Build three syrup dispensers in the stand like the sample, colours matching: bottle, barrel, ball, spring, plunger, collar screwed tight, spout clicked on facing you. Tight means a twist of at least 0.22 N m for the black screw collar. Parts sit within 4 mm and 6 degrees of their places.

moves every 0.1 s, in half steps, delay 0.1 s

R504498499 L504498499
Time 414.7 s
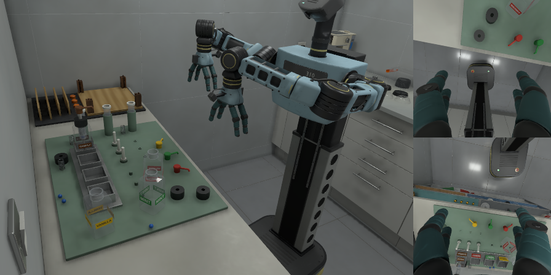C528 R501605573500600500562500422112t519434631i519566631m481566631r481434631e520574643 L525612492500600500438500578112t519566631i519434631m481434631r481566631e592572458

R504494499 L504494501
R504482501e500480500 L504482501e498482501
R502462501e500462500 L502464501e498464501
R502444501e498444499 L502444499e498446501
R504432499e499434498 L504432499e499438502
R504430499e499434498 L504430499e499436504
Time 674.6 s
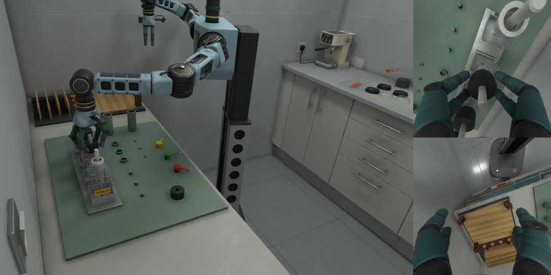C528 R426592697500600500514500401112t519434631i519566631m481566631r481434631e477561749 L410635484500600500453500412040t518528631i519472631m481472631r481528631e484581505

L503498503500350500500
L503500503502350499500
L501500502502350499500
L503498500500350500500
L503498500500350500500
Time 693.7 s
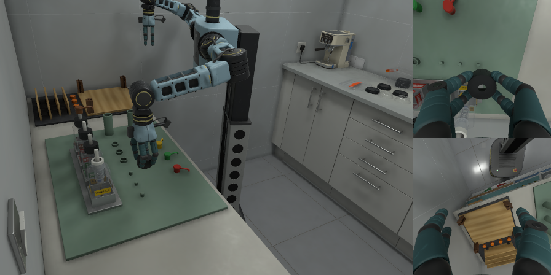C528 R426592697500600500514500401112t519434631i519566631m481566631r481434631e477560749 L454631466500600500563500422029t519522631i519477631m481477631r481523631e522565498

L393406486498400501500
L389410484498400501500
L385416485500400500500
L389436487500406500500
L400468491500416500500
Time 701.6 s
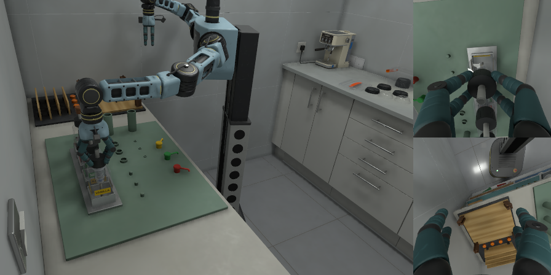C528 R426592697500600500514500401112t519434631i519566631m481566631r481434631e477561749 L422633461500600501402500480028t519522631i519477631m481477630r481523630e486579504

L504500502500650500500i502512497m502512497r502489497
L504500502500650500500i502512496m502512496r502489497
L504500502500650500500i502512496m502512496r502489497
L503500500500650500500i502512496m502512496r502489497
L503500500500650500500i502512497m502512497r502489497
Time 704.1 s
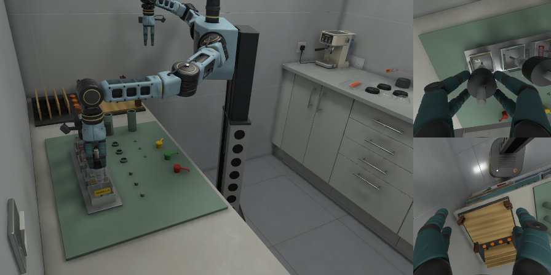C528 R426592697500600500514500401112t519434631i519566631m481566631r481434631e477561749 L422634461500600500454500589038t519527631i519472631m481472631r481528631e487578503

L503498503500350500500
L501500502500350500500t500501500i500499500r500501500
L501500502500352500500
L501498502500352500500t500501500
L504498502500352500500
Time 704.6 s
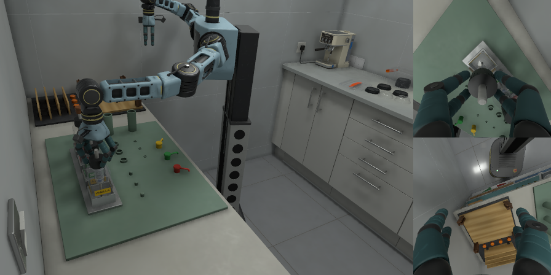C528 R426592697500600500514500401112t519434631i519566631m481566631r481434631e477561749 L422634461500600500400500505040t519528631i519472631m481472631r481528631e487579503

L504498502500350500500m500499500
L504498502500350500500
L501498502500350500500
L501498502500352500500
L501498502500352500500
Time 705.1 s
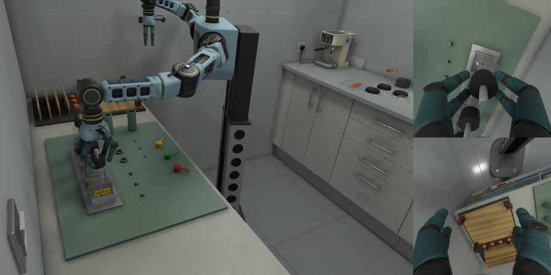C528 R426592697500600500514500401112t519434631i519566631m481566631r481434631e477561749 L423634461500600500445500416040t519528631i519472631m481471631r481528631e487579503

L503498503500352500500
L503500503500350500500
L503500503500350500500
L501498502500350500500
L501498502500350500500
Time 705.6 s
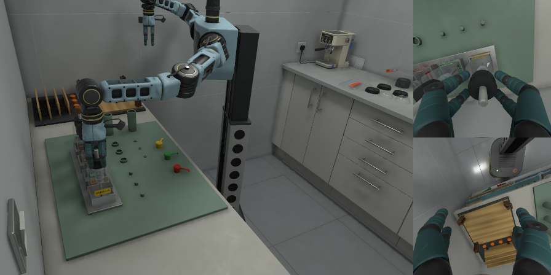C528 R426592697500600500514500401112t519434631i519566631m481566631r481434631e477561749 L422634461500600500545500411040t519528631i519472631m481471631r481528631e486580504

L501498502500352500500
L504498502500352500500
L504498502500352500500
L504498502500350500500
L501498502498380501500
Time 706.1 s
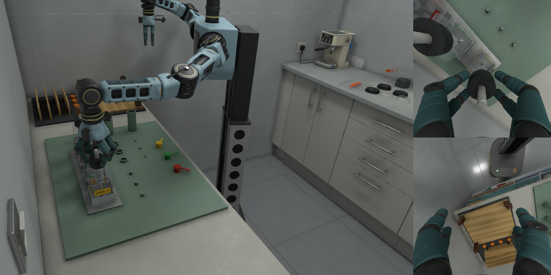C528 R426592697500600500514500401112t519434631i519566631m481566631r481434631e477561749 L423634461500600500600500493040t519528631i519472631m481471631r481528631e486581504

L501498502498424501500
hold
hold
hold
hold
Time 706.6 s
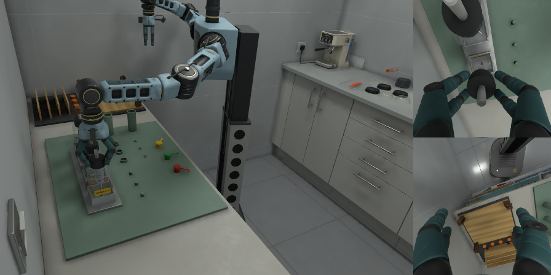C528 R426592697500600500514500401112t519434631i519566631m481566631r481434631e477561749 L422634461500600500597500526040t519528631i519472631m481471631r481528631e486581504

L504498502500546500500t500494500i500507500m500507500r500493500
L504500502500592500500t500489500i500512500m500511500r500488500
L503500503502630499500t500489500m500512500
L501500502502644499500t500500499i500502499m500502499r500498499
L501500502502648499500t500499498i500508497m500507497r500494497
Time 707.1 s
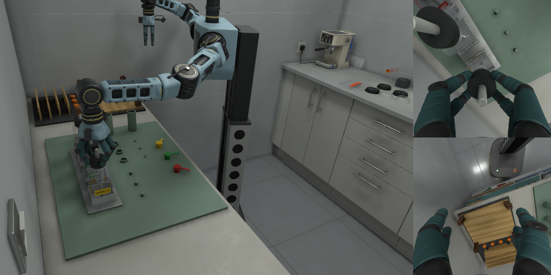C528 R426592697500600500514500401112t519434631i519566631m481566631r481434631e477561749 L422634461500600500595500468030t519522631i519476632m481476632r481523632e486580504

L501500502500648500500t500495497i500513495m500512495r500489495
L503500503500650500500r500488496
L504498502500650500500m500510497
L504498502500650500500i500511497
L503498503500650500500t499494499
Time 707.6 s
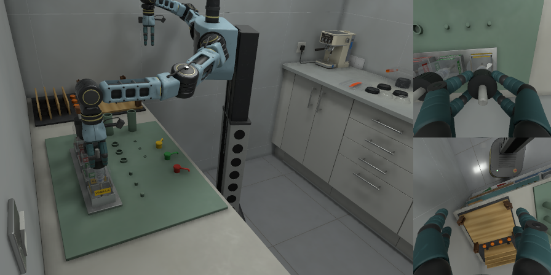C528 R426592697500600500514500401112t519434631i519566631m481566631r481434631e477561749 L423634461501600500521500402029t519523630i519477631m481478630r481523630e486580504

L503498503500650500500
L501498502500650500500
L501498502500648500500
L503498503500648500500
L503498503500650500500
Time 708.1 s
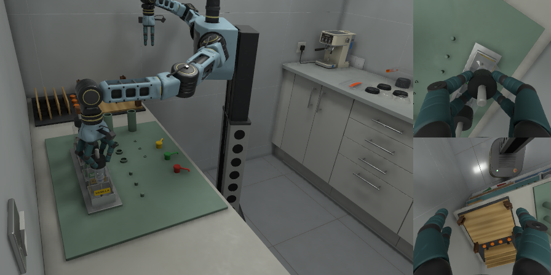C528 R426592697500600500514500401112t519434631i519566631m481566631r481434631e477561749 L422634461500600500426500432029t519523630i519477631m481478630r481523630e486579504

L503498503500650500500
L504498502499650498500
L504498502499650498500
L504498502500650500500
L504498502500650500500
